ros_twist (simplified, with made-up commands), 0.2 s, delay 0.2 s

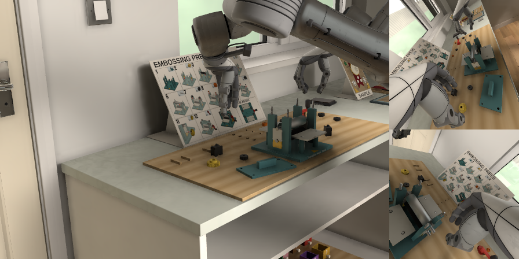R 559 -97 938, 1 -2 -100, 93 37 0, 26, tips 15 30 133, 24 72 135, 7 74 135, -11 75 131. L 569 280 956, 0 0 -100, -49 87 0, 62, tips 12 -12 134, 25 -90 136, 7 -90 135, -12 -90 131. Base. Camera -282 1229 1281, 69 -67 -29, -70 -71 -3

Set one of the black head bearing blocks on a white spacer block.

right_twist: {linear: {x: 0.018, y: -0.155, z: -0.166}, angular: {x: 0.04, y: -0.01, z: 0.67}}
right_gripper: {position: 0.032}
right_thumb: {thumb_x: 0.000, thumb_y: 0.000, thumb_z: 0.000}
right_index: {index_x: 0.000, index_y: 0.000, index_z: 0.000}
right_middle: {middle_x: 0.000, middle_y: 0.000, middle_z: 0.000}
right_ring: {ring_x: 0.000, ring_y: 0.000, ring_z: 0.000}
left_twist: {linear: {x: 0.001, y: -0.003, z: 0.000}, angular: {x: 0.00, y: 0.00, z: 0.00}}
left_gripper: {position: 0.062}
left_thumb: {thumb_x: 0.000, thumb_y: 0.000, thumb_z: 0.000}
left_index: {index_x: 0.000, index_y: 0.000, index_z: 0.000}
left_middle: {middle_x: 0.000, middle_y: 0.000, middle_z: 0.000}
left_ring: {ring_x: 0.000, ring_y: 0.000, ring_z: 0.000}
cmd_vel: {linear: {x: 0.000, y: 0.000}, angular: {z: 0.00}}
